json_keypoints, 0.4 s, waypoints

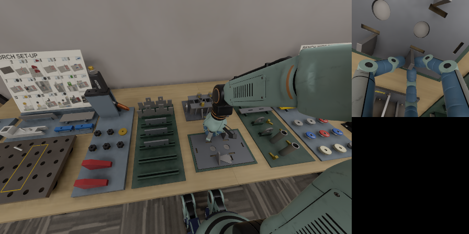R 338 -9 35, 0 0 -100, 10 99 0, 15, tips 0 -19 144, 13 7 143, -10 8 145. Base. Camera 60 199 536, 64 -9 -77, -14 -99 0
{"arm": {"points": [337.6, -8.8, 155.3, 335.9, -26.2, 35.3, 339.6, 8.6, 35.3], "thumb": [0.0, -18.6, 144.1], "index": [13.1, 6.9, 143.2], "middle": [-10.0, 8.3, 144.8]}, "base": [0.0, 0.0, 0.000]}

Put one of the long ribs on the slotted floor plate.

{"arm": {"points": [354.3, 14.9, 221.2, 349.0, -9.0, 101.2, 360.8, 38.5, 101.2], "thumb": [0.0, -22.8, 146.8], "index": [18.2, 10.8, 145.9], "middle": [-19.0, 11.3, 146.8]}, "base": [0.6, 0.6, -0.001]}
